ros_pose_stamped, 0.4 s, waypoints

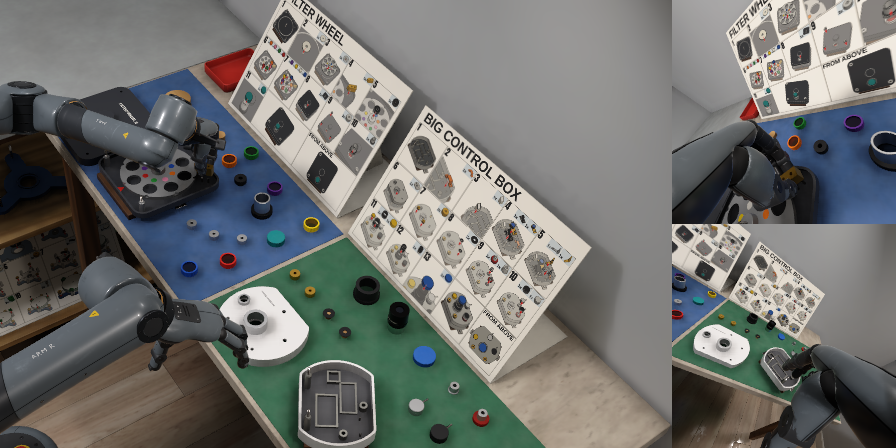R 465 -317 1073, 0 0 -100, 100 0 0, 96, tips 17 -13 122, 29 106 123, 6 107 125, -18 107 121. L 618 229 930, 0 0 -100, -57 -82 0, 9, tips 17 -33 124, 24 -58 125, 6 -59 125, -14 -43 56. Base. Camera 291 -1117 2180, 30 64 -71, 93 -35 8
right_pose: {position: {x: 0.4649, y: -0.3171, z: 1.0731}, orientation: {x: 0.707, y: 0.707, z: 0.000, w: 0.000}}
right_gripper: {position: 0.0960}
right_thumb: {thumb_x: 0.0168, thumb_y: -0.0126, thumb_z: 0.1220}
right_index: {index_x: 0.0291, index_y: 0.1060, index_z: 0.1235}
right_middle: {middle_x: 0.0056, middle_y: 0.1069, middle_z: 0.1246}
right_ring: {ring_x: -0.0180, ring_y: 0.1068, ring_z: 0.1211}
left_pose: {position: {x: 0.6183, y: 0.2290, z: 0.9302}, orientation: {x: 0.954, y: -0.299, z: 0.002, w: 0.001}}
left_gripper: {position: 0.0090}
left_thumb: {thumb_x: 0.0166, thumb_y: -0.0329, thumb_z: 0.1239}
left_index: {index_x: 0.0245, index_y: -0.0582, index_z: 0.1248}
left_middle: {middle_x: 0.0056, middle_y: -0.0587, middle_z: 0.1245}
left_ring: {ring_x: -0.0135, ring_y: -0.0426, ring_z: 0.0563}
base: {forward: 0.0000, left: 0.0000, turn_left: 0.000}

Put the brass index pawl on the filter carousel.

left_pose: {position: {x: 0.6187, y: 0.2303, z: 0.9213}, orientation: {x: 0.968, y: -0.250, z: 0.003, w: 0.001}}
left_gripper: {position: 0.0000}
left_thumb: {thumb_x: 0.0181, thumb_y: -0.0410, thumb_z: 0.1220}
left_index: {index_x: 0.0245, index_y: -0.0530, index_z: 0.1231}
left_middle: {middle_x: 0.0056, middle_y: -0.0557, middle_z: 0.1233}
left_ring: {ring_x: -0.0134, ring_y: -0.0421, ring_z: 0.0562}
base: {forward: -0.0002, left: 0.0000, turn_left: 0.000}
